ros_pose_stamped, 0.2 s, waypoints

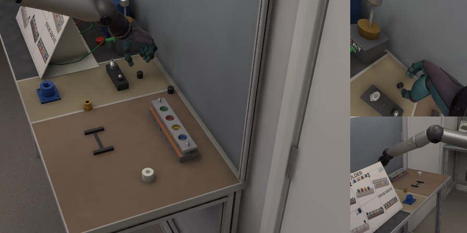R 718 321 65, 0 0 -100, 96 27 0, 39, tips 15 20 124, 23 74 125, 6 74 125, -10 40 66, -21 40 59. Base. Camera 391 -1077 1021, 24 73 -64, 95 -30 1
pose: {position: {x: 0.7180, y: 0.3212, z: 0.0654}, orientation: {x: -0.605, y: -0.796, z: -0.001, w: 0.002}}
gripper: {position: 0.0387}
thumb: {thumb_x: 0.0150, thumb_y: 0.0201, thumb_z: 0.1242}
index: {index_x: 0.0234, index_y: 0.0737, index_z: 0.1251}
middle: {middle_x: 0.0064, middle_y: 0.0740, middle_z: 0.1251}
ring: {ring_x: -0.0097, ring_y: 0.0404, ring_z: 0.0658}
little: {little_x: -0.0210, little_y: 0.0396, little_z: 0.0593}
base: {forward: 0.0000, left: 0.0000, turn_left: 0.000}

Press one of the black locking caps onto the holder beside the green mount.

pose: {position: {x: 0.7196, y: 0.3198, z: 0.0508}, orientation: {x: -0.605, y: -0.796, z: -0.001, w: 0.002}}
gripper: {position: 0.0389}
thumb: {thumb_x: 0.0151, thumb_y: 0.0193, thumb_z: 0.1244}
index: {index_x: 0.0234, index_y: 0.0738, index_z: 0.1250}
middle: {middle_x: 0.0064, middle_y: 0.0741, middle_z: 0.1251}
ring: {ring_x: -0.0098, ring_y: 0.0403, ring_z: 0.0654}
little: {little_x: -0.0207, little_y: 0.0396, little_z: 0.0593}
base: {forward: -0.0001, left: -0.0001, turn_left: 0.000}
